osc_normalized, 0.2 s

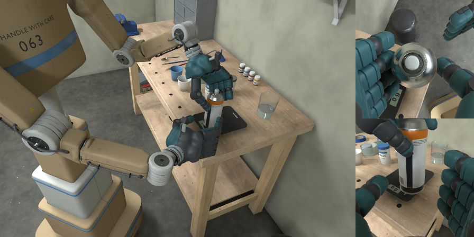R 603 121 199, 18 97 -14, 98 -19 0, 82, tips 0 -56 180, 43 52 184, 14 52 184, -14 52 184, -43 52 184. L 611 229 244, 57 -25 -79, -39 -92 1, 57, tips 0 44 180, 43 -39 183, 14 -39 183, -14 -39 183, -43 -39 183. Camera 754 -537 823, -26 70 -66, 93 37 2

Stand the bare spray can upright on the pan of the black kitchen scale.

[-0.031, -0.219, 0.005, 0.000, 0.000, 0.000, -0.42, 0.000, -0.035, 0.000, 0.000, 0.041, 0.001, 0.000, 0.041, 0.001, 0.000, 0.041, 0.001, 0.000, 0.041, 0.001, 0.022, 0.226, -0.192, 0.001, 0.001, 0.102, 0.46, 0.000, 0.000, 0.000, 0.000, 0.000, 0.000, 0.000, 0.000, 0.000, 0.000, 0.000, 0.000, 0.000, 0.000, 0.000]
